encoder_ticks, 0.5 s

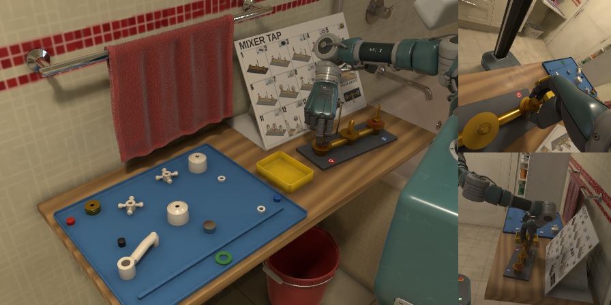R joints 82 76 -94 70 -55 95 62, 420 -456 65, 0 0 -100, -34 94 0, 26, tips 13 25 124, 24 66 125, 6 67 126, -10 43 56, -22 41 51. Torso joints 636. Base. Camera 49 486 698, 48 -67 -57, -81 -58 1
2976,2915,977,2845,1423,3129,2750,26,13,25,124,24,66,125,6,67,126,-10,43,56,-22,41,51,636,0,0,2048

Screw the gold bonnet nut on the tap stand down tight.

2976,2915,978,2845,1425,3124,2756,8,25,50,115,21,53,121,6,52,120,-10,43,56,-21,41,51,636,0,0,2048
